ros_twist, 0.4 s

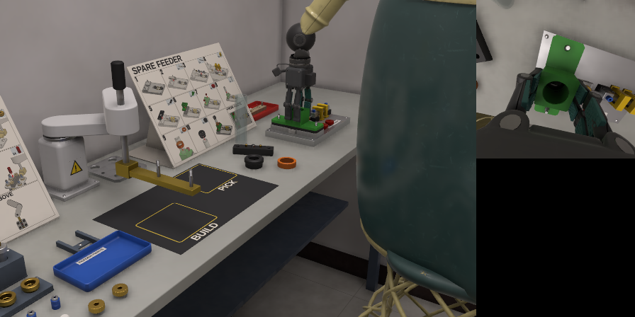R 585 -495 931, 0 0 -100, -2 -100 0, 56. Base. Camera -132 960 1449, 50 -78 -38, -84 -54 0

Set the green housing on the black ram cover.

twist: {linear: {x: 0.000, y: 0.001, z: -0.001}, angular: {x: 0.00, y: 0.00, z: -0.01}}
gripper: {position: 0.072}
cmd_vel: {linear: {x: 0.000, y: 0.000}, angular: {z: 0.000}}
